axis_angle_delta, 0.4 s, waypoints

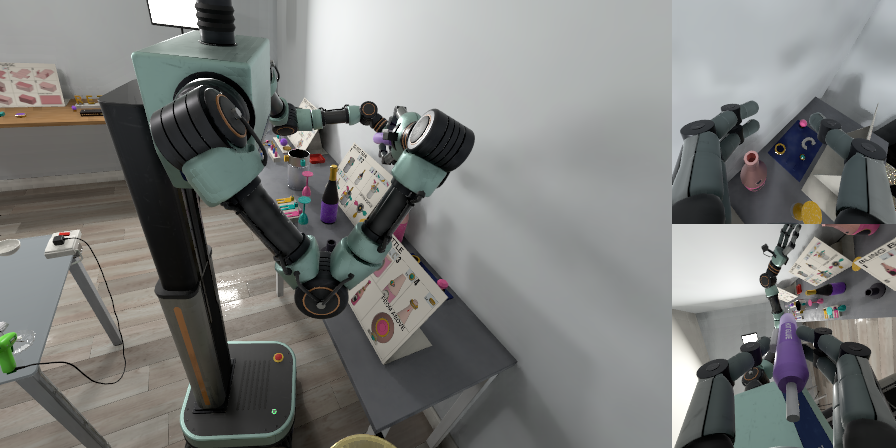R 404 -42 665, -4 94 -34, -3 -34 -94, 27, tips 0 -22 146, 12 21 147, -12 22 147. L 634 373 448, 73 -53 -43, -53 -84 12, 56, tips 0 37 146, 12 -36 146, -12 -36 146. Base. Camera 213 -673 899, 12 79 -60, 99 -8 10

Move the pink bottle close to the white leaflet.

right position: 0.0 0.0 0.0; gripper: 1.3; thumb: 0.0 0.5 -0.2; index: 0.0 -0.3 -0.1; middle: 0.0 -0.5 -0.2
left position: -0.7 6.6 -9.9; rotation: 0.76 0.37 0.53 13.6; thumb: 0.0 0.0 0.0; index: 0.0 0.0 0.0; middle: 0.0 0.0 0.0
base: 0.0 0.0 0.0
